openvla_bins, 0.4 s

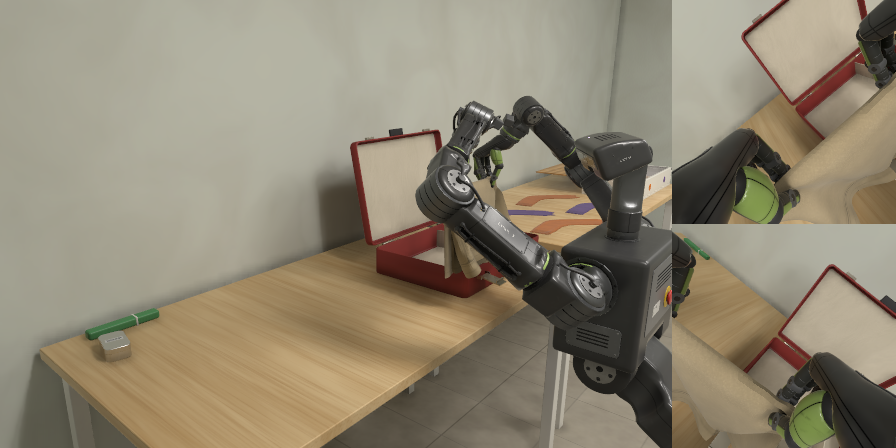R 422 -116 1536, 1 99 15, -81 -9 58, 3, tips 16 30 123, 21 49 125, 5 48 126, -13 47 121, -28 48 109. L 294 -74 1394, 13 95 28, 62 14 -77, 4, tips 16 -29 124, 21 -48 125, 5 -48 126, -12 -48 122, -27 -49 110. Base. Camera 628, -2 -96 -26

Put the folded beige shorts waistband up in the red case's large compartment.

128 128 128 128 128 128 0 128 128 128 128 128 128 128 128 128 128 128 128 128 128 128 128 128 128 128 128 128 0 128 128 128 128 128 128 128 128 128 128 128 128 128 128 128 133 51 129
